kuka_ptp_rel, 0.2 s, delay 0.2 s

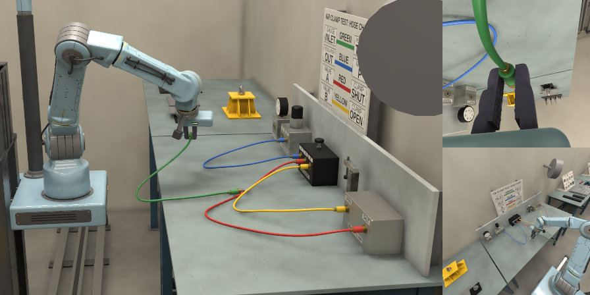R joints 83 33 76 114 -23 66 -104, 444 -110 983, 9 45 -89, -98 20 0, 13. Torso joints 429. Base. Camera 248 -1956 1519, 15 94 -30, 99 -16 2

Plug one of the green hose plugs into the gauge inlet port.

PTP_REL {A1 -6.17, A2 -2.49, A3 -0.37, A4 1.57, A5 3.70, A6 -5.19, A7 7.34}
GRIP(0.3)
